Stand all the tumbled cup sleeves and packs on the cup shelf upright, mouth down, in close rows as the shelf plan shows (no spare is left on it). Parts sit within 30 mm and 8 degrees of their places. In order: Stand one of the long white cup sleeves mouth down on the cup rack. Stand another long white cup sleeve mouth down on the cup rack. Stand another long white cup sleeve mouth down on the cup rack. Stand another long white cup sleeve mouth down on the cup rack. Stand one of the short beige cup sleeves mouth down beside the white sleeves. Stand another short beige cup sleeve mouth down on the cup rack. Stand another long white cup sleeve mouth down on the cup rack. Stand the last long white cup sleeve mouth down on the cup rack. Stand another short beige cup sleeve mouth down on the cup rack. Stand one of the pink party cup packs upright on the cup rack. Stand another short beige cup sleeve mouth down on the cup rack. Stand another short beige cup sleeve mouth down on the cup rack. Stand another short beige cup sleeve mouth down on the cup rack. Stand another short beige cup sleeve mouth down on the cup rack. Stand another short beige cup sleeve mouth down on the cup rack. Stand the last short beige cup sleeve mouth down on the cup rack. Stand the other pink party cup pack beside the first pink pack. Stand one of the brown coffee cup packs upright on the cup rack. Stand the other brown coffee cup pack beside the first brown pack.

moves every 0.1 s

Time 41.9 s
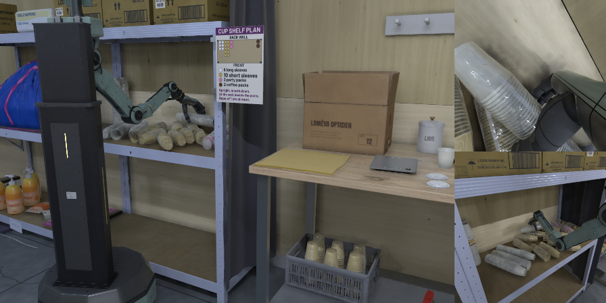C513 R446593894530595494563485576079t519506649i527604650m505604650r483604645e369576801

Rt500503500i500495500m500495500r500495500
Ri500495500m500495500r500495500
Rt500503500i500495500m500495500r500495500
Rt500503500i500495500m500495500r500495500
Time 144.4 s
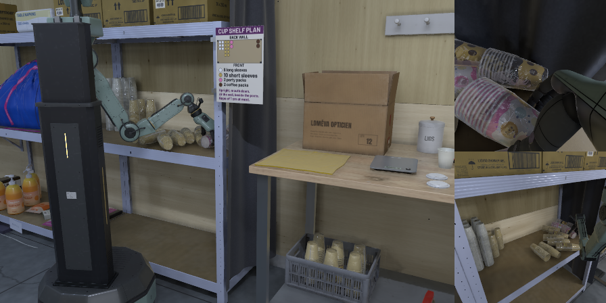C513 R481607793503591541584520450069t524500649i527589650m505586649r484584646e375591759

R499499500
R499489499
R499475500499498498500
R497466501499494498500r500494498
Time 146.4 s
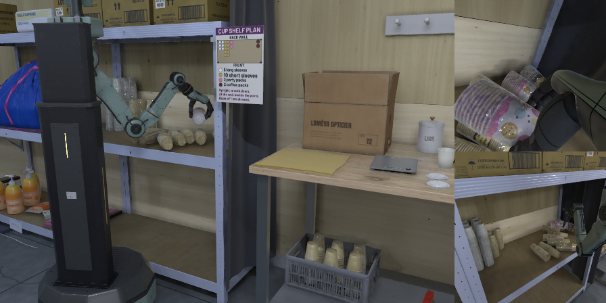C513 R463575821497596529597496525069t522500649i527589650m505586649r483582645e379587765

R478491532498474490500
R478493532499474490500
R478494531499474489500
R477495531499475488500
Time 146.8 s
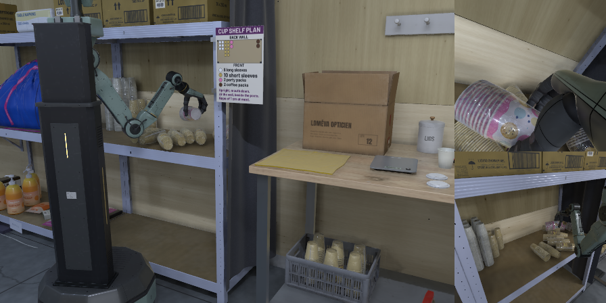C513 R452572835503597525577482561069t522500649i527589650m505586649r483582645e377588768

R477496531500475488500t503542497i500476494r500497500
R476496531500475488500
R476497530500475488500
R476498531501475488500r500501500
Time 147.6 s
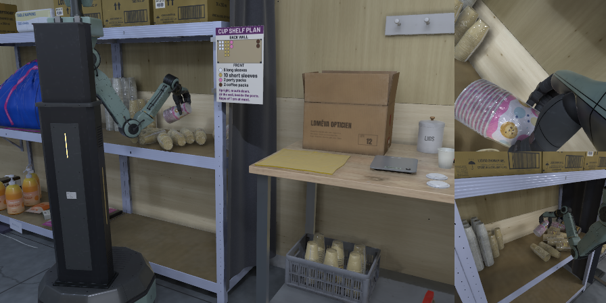C513 R428571862521591535502463593069t523500649i528589650m505586649r484582645e372589773

R474501531503476486500
R474502530504477485500r500501500
R474502530505477485500
R474502530505477485500
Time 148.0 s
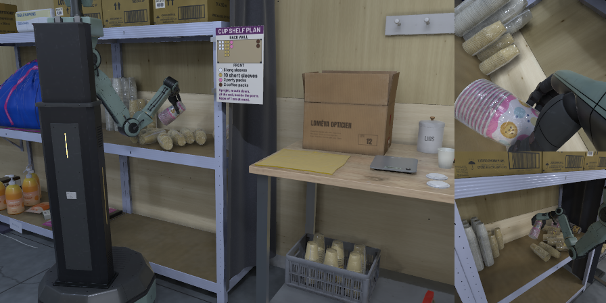C513 R416572875527583549460463584069t523500649i528589650m505586649r484583645e370588777

R475502530505477485500t501542497r500497499
R475503530506478485500
R475504530507478485500
R474505530508478484500
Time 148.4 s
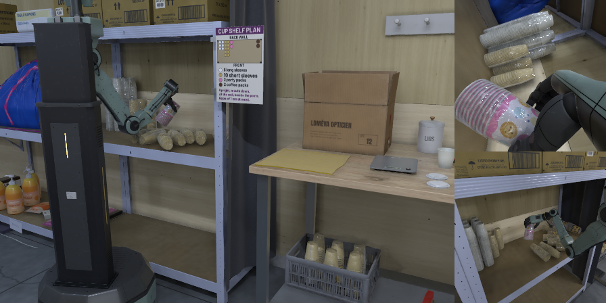C513 R405574888526571566426470561069t523500649i528589650m505586649r484582645e369587783

R475506530508479484500
R475508530509479484500
R475508531510479484500
R475509531511480484500
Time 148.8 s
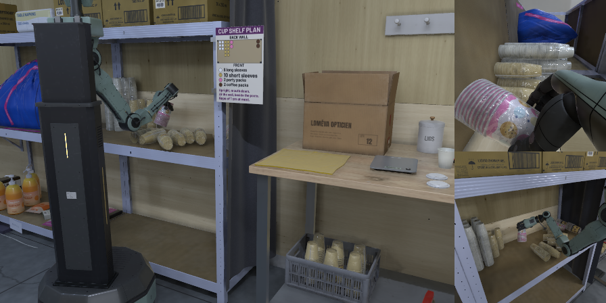C513 R393577902518554582406485530069t523500649i528589650m505586649r484582645e368584789

R475510530511481484500
R475511530511482485500
R477513529511483486500
R481515528510486488500
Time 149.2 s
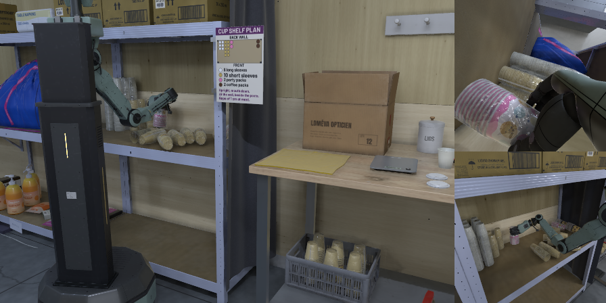C513 R383583916504536593400505502069t523500649i528589650m505586649r484582645e368579797

R484516526508490491500
R488515521506494494500
R492512516503497497500
R497507508501499498500
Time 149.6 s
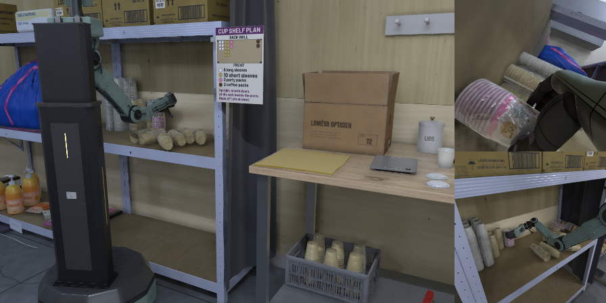C513 R378589925498529596401512494069t523500649i528589650m505586649r484582645e367575803

Rt500542497
hold
hold
R500500500
R500501502
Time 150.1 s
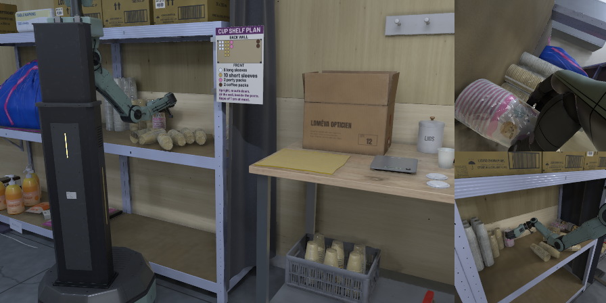C513 R378590925499529596401513495069t523500649i528589650m505586649r484582645e367575804

R500502504499500500500
R500502505
R500503504499500500500
R500503504
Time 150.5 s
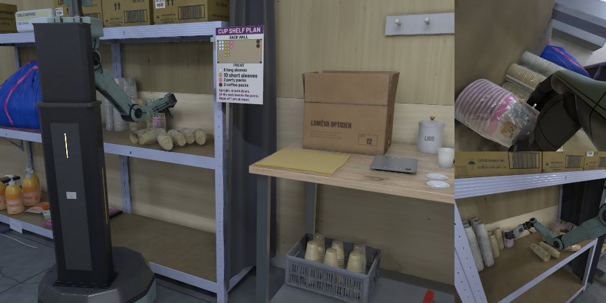C513 R378591927498530595401513494069t523500649i528589650m505586649r484582645e368573805

R501502503
R501503501
R500504500
R499504500t499541497
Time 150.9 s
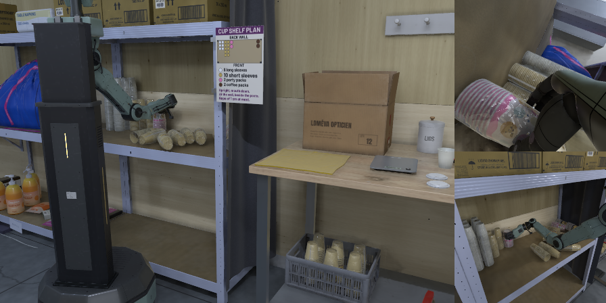C513 R379592927499530595401513494069t523500649i528589650m505586649r484582645e368573806

R499504500
R500504499
R500500500
R500499500
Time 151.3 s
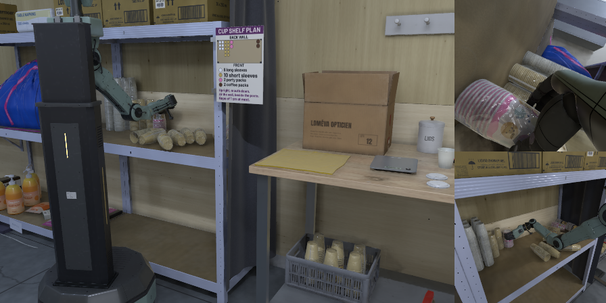C513 R378593927499530595401513494069t522500649i527589650m505586649r484582645e368573806

hold
hold
hold
hold
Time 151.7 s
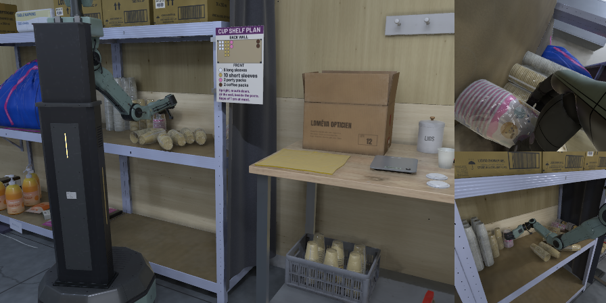C513 R378593927499530595401513494069t522500649i528589650m505586649r484582645e368573806

Rt497508502i500501500m500509500r500509500
Rt496500502i500513500m500511500r500511500
Rt496506502i500514500m500510499r501511499
Rt498505501i499514499m500509499r500507500
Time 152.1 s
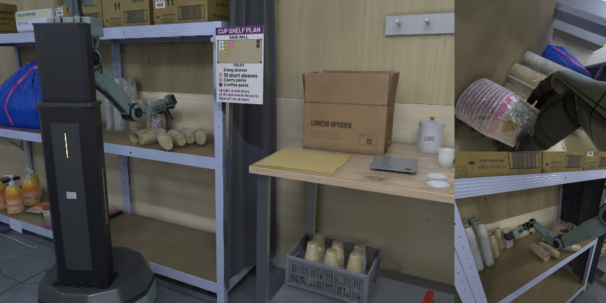C513 R378593927499530595401513494078t518503651i528602650m505597649r484593645e368573806

R500501500t498490497i500504500m500502500r500501500
Rt499480495i500497500m500498501r499498501
Rt499484496i500493500
Rt499495499r500498500
